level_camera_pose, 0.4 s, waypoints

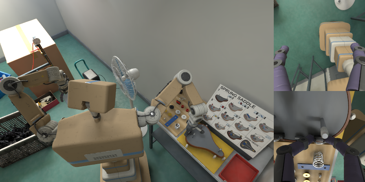R 300 1127 515, 0 100 0, -75 0 -66, 22, tips 0 -19 146, 0 19 146. L -525 915 701, 0 100 0, 99 0 13, 126, tips 0 75 146, 0 -74 147. Base. Camera 1203, -5 77 63, 100 7 0
R575782379500600500425500434022t500500500i500500500 L369729425500600500599500513126t500500500i500500500 B500500500

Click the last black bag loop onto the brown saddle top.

R575782379500600500425500434039t500491501i500509501
